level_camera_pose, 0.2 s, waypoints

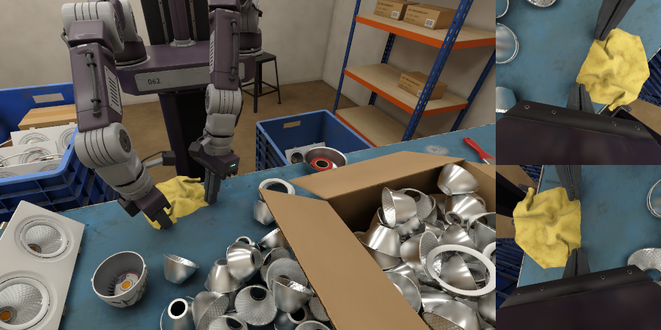R -201 497 405, 13 97 19, 73 4 -69, 2. L -102 496 484, -18 97 -14, -73 -4 69, 2. Camera 512, -1 63 78, 100 1 0
R450624351513597519573504431002 L475624371482597486427496569002

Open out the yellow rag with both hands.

R450623351513597519572504431003 L475623371482597487428496569003
